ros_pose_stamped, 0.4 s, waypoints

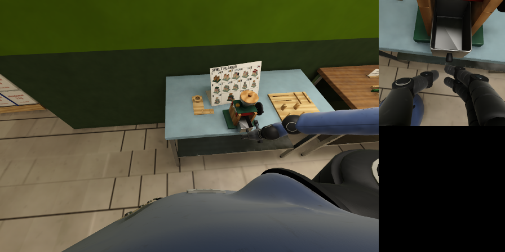R 493 -504 48, 41 -3 -91, -7 -100 0, 11, tips 0 -18 177, 15 15 179, -15 16 179. Base. Camera 122 -24 892, 53 -11 -84, -20 -98 -1
pose: {position: {x: 0.4925, y: -0.5043, z: 0.0483}, orientation: {x: 0.977, y: -0.033, z: 0.210, w: 0.008}}
gripper: {position: 0.0110}
thumb: {thumb_x: 0.0000, thumb_y: -0.0182, thumb_z: 0.1767}
index: {index_x: 0.0152, index_y: 0.0148, index_z: 0.1786}
middle: {middle_x: -0.0152, middle_y: 0.0158, middle_z: 0.1786}
base: {forward: 0.0000, left: 0.0000, turn_left: 0.000}

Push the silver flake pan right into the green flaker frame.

pose: {position: {x: 0.4926, y: -0.5043, z: 0.0483}, orientation: {x: 0.977, y: -0.033, z: 0.211, w: 0.008}}
gripper: {position: 0.0060}
thumb: {thumb_x: 0.0000, thumb_y: -0.0157, thumb_z: 0.1767}
index: {index_x: 0.0152, index_y: 0.0135, index_z: 0.1786}
middle: {middle_x: -0.0152, middle_y: 0.0139, middle_z: 0.1786}
base: {forward: -0.0005, left: 0.0005, turn_left: 0.000}
